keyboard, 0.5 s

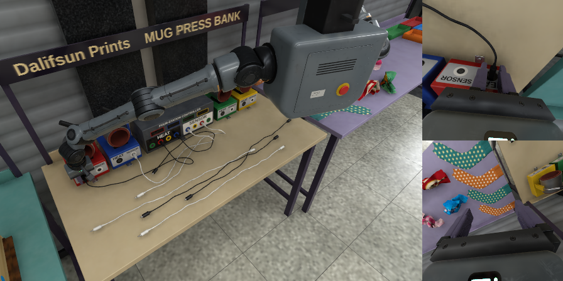R 551 428 1464, 0 100 0, -95 0 -30, 94. L -541 881 746, -15 97 20, -80 0 -61, 26. Base. Camera 1730, 0 66 75, 100 0 0

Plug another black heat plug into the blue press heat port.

L> d5 r11 s3
